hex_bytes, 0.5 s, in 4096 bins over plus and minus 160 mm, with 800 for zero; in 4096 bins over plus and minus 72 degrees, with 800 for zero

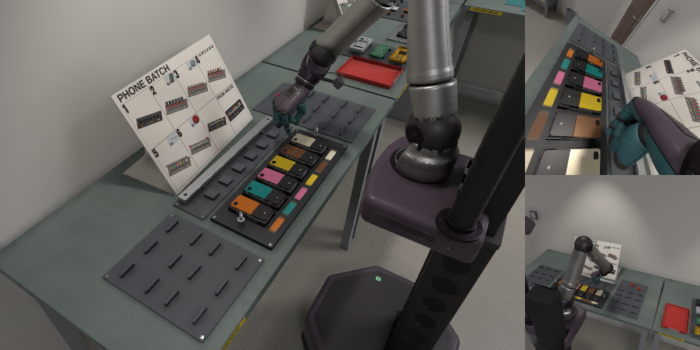R 80 671 944, 0 100 0, -83 0 -55, 0, tips 21 44 80, 17 48 124, 6 44 75, -10 40 66, -22 39 60. Camera 737, 0 67 75, 100 0 0

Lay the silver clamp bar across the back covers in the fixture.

754A387E88067FEA0CFFF800800800800800800800800800800800800800800800
